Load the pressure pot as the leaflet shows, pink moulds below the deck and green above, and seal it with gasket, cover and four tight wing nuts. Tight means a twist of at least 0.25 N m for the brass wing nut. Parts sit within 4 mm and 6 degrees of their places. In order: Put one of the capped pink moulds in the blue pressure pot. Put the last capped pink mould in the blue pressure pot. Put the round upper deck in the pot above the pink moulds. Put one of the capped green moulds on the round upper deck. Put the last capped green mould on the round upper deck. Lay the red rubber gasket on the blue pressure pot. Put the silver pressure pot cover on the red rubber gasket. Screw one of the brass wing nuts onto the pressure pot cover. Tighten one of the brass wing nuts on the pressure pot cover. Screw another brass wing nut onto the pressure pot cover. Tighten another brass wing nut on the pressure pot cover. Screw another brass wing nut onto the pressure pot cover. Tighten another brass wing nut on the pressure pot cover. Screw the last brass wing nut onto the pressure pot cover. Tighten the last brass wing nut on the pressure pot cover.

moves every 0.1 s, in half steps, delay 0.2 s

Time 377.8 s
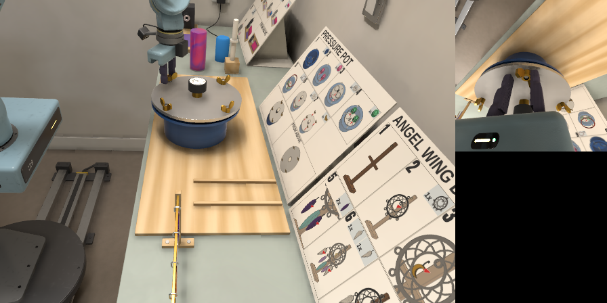C537 R472607469501600500536499593030e419510427

hold
hold
hold
hold
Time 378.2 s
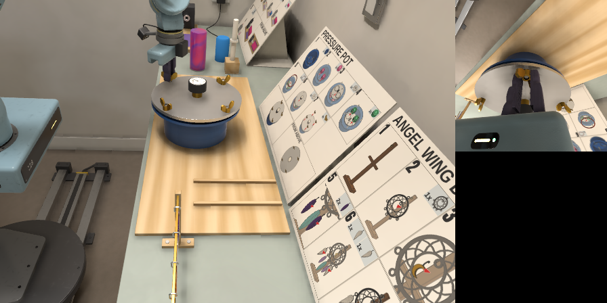C537 R472607469501600500536499593014e419510427

hold
hold
hold
R502500502
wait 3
R500502502500502500500
R502502502500516500500
R502502502500532500500
R502502502500538500500
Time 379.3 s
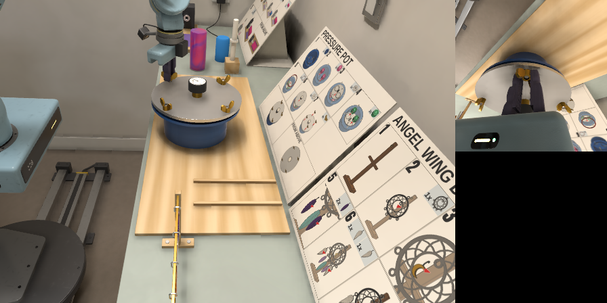C537 R472607469501600500538500593014e419510428

R502502502500538500500
R502502502502540500500
R502502500502540500500
R502502500500540500500
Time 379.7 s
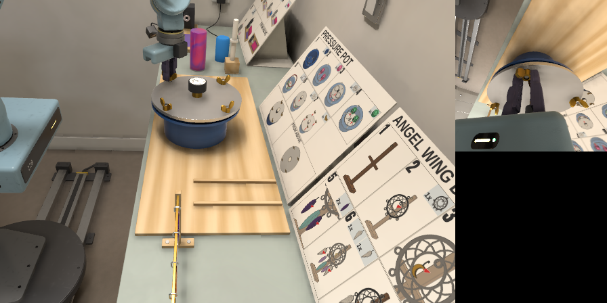C537 R473607468501600500562500578014e418509430

R502502500500540500500
R502502500502540500500
R502502502502540500500
R502502500500540500500
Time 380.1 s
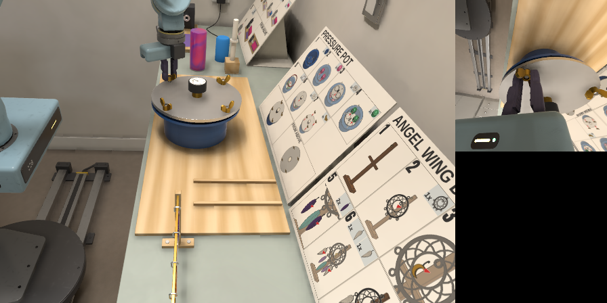C537 R473607468500600500582500557014e417509432

R502502500500540500500
R502502500500540500500
R502502500500540500500e500500504
R502502500500540500500
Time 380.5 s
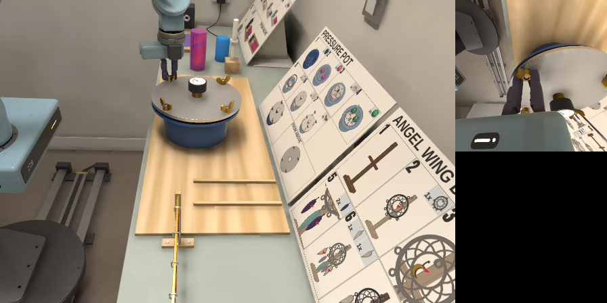C537 R473607468500600500595500531014e416508434

R502502500502540500500
R502502500502540498500
R502502500500540498500
R502502500500540500500
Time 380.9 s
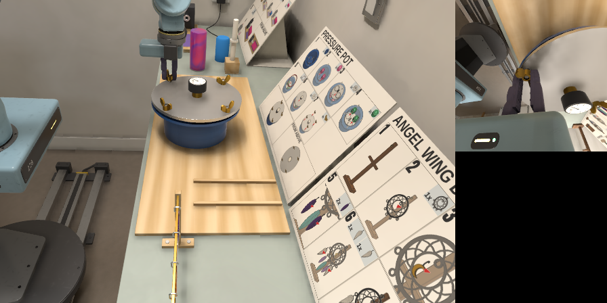C537 R473607467500600500600500502014e416508435

R502502500500540500500
R502502500500540500500
R502502500500540498500
R500502500500540498500
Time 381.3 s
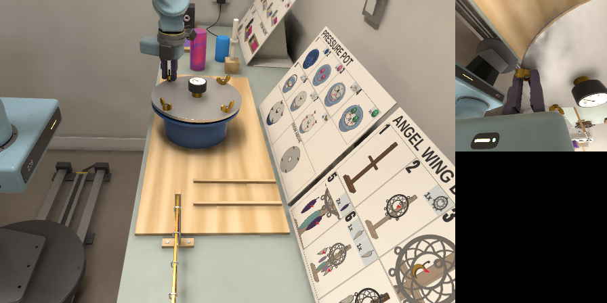C537 R473607467500600499596500473014e415508438

R500502500502540500500
R500502500502540500500
R500502500500540498500
R502500500500540500500
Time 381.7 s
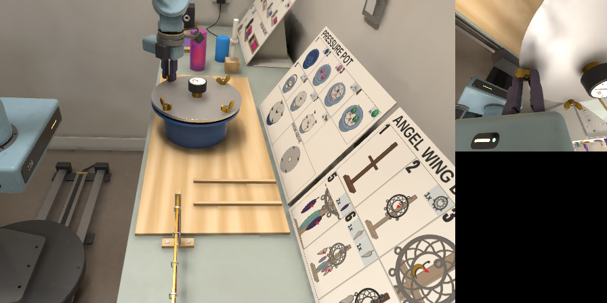C537 R473607466500600500584500446014e413507440

R502500500500540500500e498500504
R500500500500540498500
R500500502500540498500
R500500502500540498500
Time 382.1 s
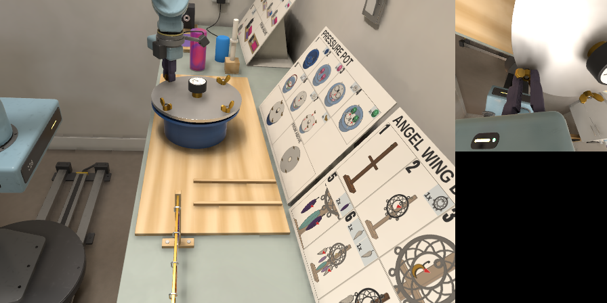C537 R472607466500600499565500424014e413507441

R500500502500540500500
R500500502500540500500
R500500502500540498500e489500529
R500500502500540498500e485500541
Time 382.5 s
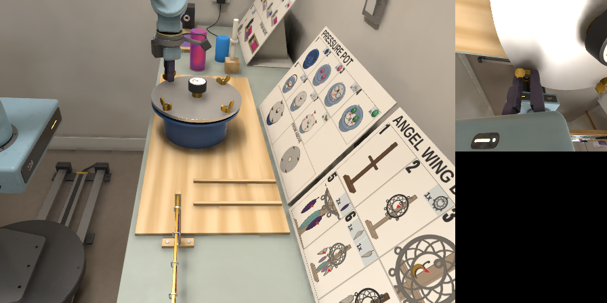C537 R472607466499600499540500408013e411507443

R502500500500538498500e488502539
R502500500500524500500
hold
hold
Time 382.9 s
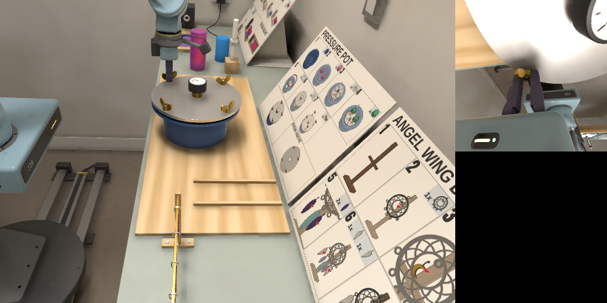C537 R472607466500600499516500401013e409507450

R504500502500502498516
hold
R502500502
hold
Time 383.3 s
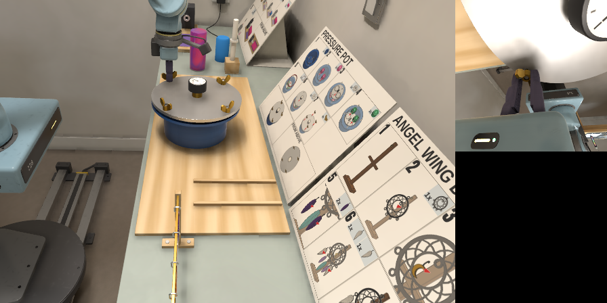C537 R472607466500600499512499401019e409507451

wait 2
R500498500
R500494498e495498507
R500482498e488496513
R500474498e485496510
